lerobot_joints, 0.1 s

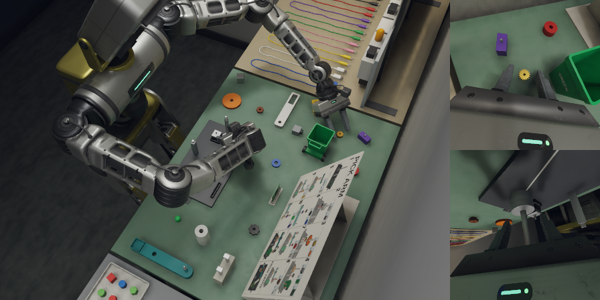R joints 85 4 -109 79 -43 65 -94, 302 106 71, -61 35 -71, -49 -87 0, 60. L joints 77 52 -107 69 -54 22 -43, 614 307 23, 59 -39 -71, -55 -83 0, 46. Torso joints 400. Base. Camera 739 -546 1231, -31 43 -85, 88 48 -7
{"right_j1.pos": 84.7, "right_j2.pos": 3.9, "right_j3.pos": -109.4, "right_j4.pos": 78.8, "right_j5.pos": -42.9, "right_j6.pos": 64.9, "right_j7.pos": -94.1, "right_grip.pos": 55, "left_j1.pos": 77.5, "left_j2.pos": 52.0, "left_j3.pos": -107.1, "left_j4.pos": 68.6, "left_j5.pos": -54.1, "left_j6.pos": 21.6, "left_j7.pos": -43.2, "left_grip.pos": 41, "t1.pos": 400.1, "forward.pos": 0.0, "left.pos": 0.0, "turn_left.pos": 0.0}

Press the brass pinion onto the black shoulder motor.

{"right_j1.pos": 85.3, "right_j2.pos": 4.1, "right_j3.pos": -108.9, "right_j4.pos": 79.3, "right_j5.pos": -42.6, "right_j6.pos": 65.3, "right_j7.pos": -93.6, "right_grip.pos": 55, "left_j1.pos": 76.4, "left_j2.pos": 51.7, "left_j3.pos": -106.6, "left_j4.pos": 68.1, "left_j5.pos": -53.8, "left_j6.pos": 21.1, "left_j7.pos": -43.9, "left_grip.pos": 41, "t1.pos": 400.1, "forward.pos": 0.0, "left.pos": 0.0, "turn_left.pos": 0.0}
